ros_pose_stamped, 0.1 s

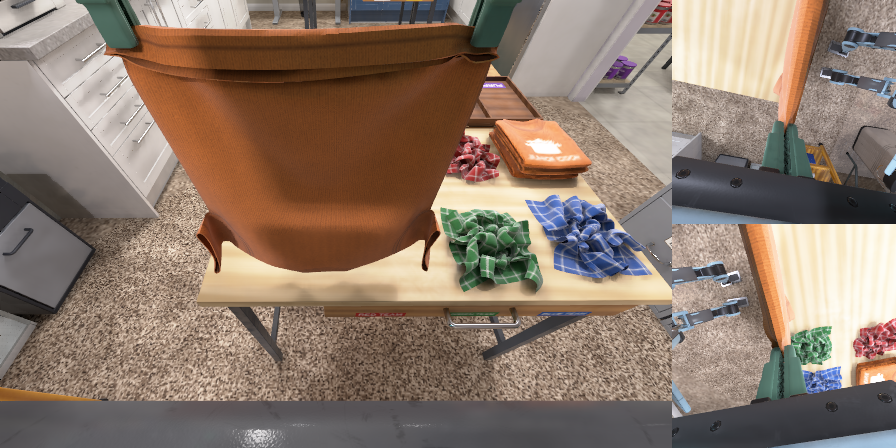R 451 -118 1198, 0 0 -100, 100 1 0, 3. L 450 169 1197, 0 0 -100, -100 0 0, 3. Base. Head 0 53. Camera 199 0 1272, 61 0 -80, 0 -100 0
right_pose: {position: {x: 0.4511, y: -0.1182, z: 1.1976}, orientation: {x: 0.704, y: 0.710, z: 0.002, w: 0.000}}
right_gripper: {position: 0.0034}
left_pose: {position: {x: 0.4499, y: 0.1686, z: 1.1974}, orientation: {x: 0.707, y: -0.707, z: -0.001, w: 0.001}}
left_gripper: {position: 0.0034}
base: {forward: 0.0000, left: 0.0000, turn_left: 0.000}
head: {pan: 0.000, tilt: 0.921}

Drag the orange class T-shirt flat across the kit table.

right_pose: {position: {x: 0.4511, y: -0.1182, z: 1.1977}, orientation: {x: 0.704, y: 0.710, z: 0.002, w: 0.000}}
right_gripper: {position: 0.0000}
left_pose: {position: {x: 0.4499, y: 0.1686, z: 1.1975}, orientation: {x: 0.707, y: -0.707, z: -0.001, w: 0.001}}
left_gripper: {position: 0.0000}
base: {forward: 0.0000, left: -0.0002, turn_left: 0.000}
